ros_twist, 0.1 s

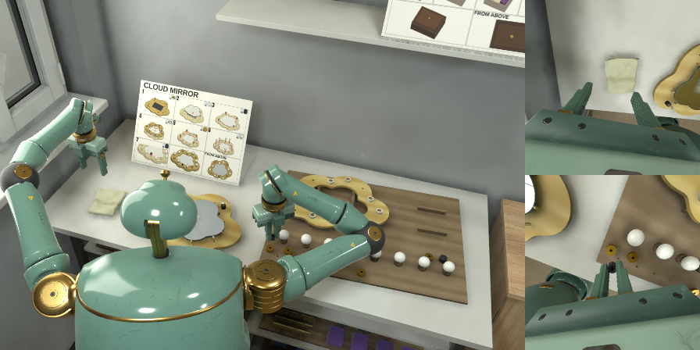R 405 -283 89, 0 -1 -100, 33 -95 1, 14. L 674 269 141, 0 0 -100, -46 -89 0, 70. Base. Camera -585 -162 1163, 76 -7 -65, -7 -100 2

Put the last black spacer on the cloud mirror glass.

right_twist: {linear: {x: 0.064, y: 0.216, z: 0.001}, angular: {x: 0.01, y: 0.01, z: 0.25}}
right_gripper: {position: 0.000}
left_twist: {linear: {x: 0.000, y: 0.000, z: 0.000}, angular: {x: 0.00, y: 0.00, z: 0.00}}
left_gripper: {position: 0.070}
cmd_vel: {linear: {x: 0.000, y: 0.000}, angular: {z: 0.00}}
